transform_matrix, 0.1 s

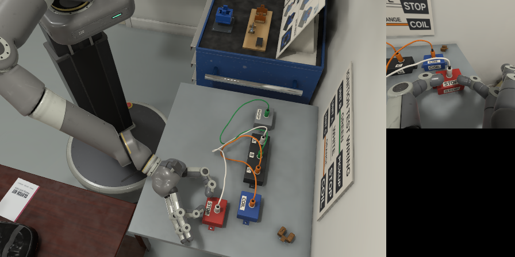R 763 -14 65, 85 38 -36, 41 -91 0, 26, tips 0 -26 158, 30 115 164, 0 23 160, -30 115 164. Base. Camera 1028 -248 976, -45 32 -83, 61 79 -2
matrix: 0.329 0.408 0.852 0.763 0.146 -0.913 0.381 -0.014 0.933 -0.001 -0.360 0.065; gripper: 0.026; thumb: 0.000 -0.026 0.158; index: 0.030 0.115 0.164; middle: 0.000 0.023 0.160; ring: -0.030 0.115 0.164
base: 0.000 0.000 0.000

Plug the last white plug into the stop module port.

matrix: 0.394 0.409 0.823 0.736 0.179 -0.913 0.367 -0.026 0.901 0.002 -0.433 0.089; thumb: 0.000 -0.025 0.158; index: 0.030 0.123 0.158; middle: 0.000 0.024 0.160; ring: -0.030 0.123 0.158
